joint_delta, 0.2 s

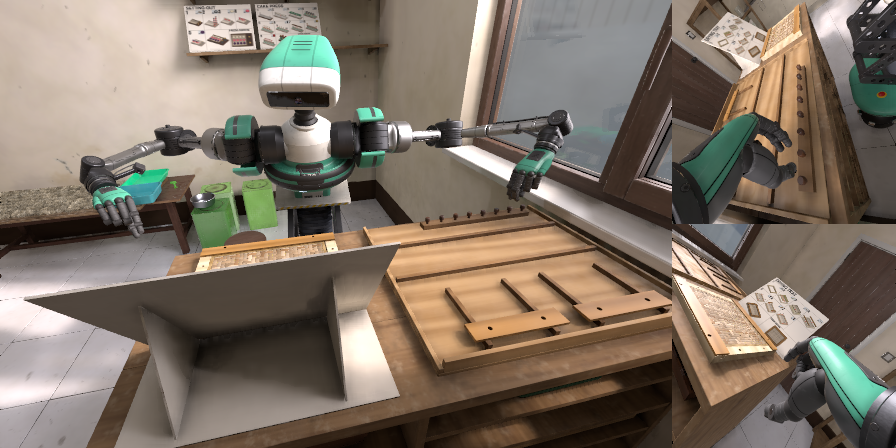R joints 107 122 -88 112 151 -55 -71, 418 -434 113, 36 32 -88, 66 58 48, 50, tips 15 2 124, 15 91 125, 6 44 74, -9 40 66, -21 40 59. L joints 126 109 -91 74 119 -104 -87, 318 621 82, 2 -1 -100, -50 87 -2, 24, tips 15 -28 124, 24 -66 125, 6 -67 125, -10 -40 66, -22 -40 59. Torso joints 108. Base. Camera 1102 19 476, -87 5 -49, 9 100 -4

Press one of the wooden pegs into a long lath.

R500500500500500500500499t500500500i500500500m500500500r500500500l500500500 L488479500429483492459500t500500500i500500500m500500500r500500500l500500500 B500500500
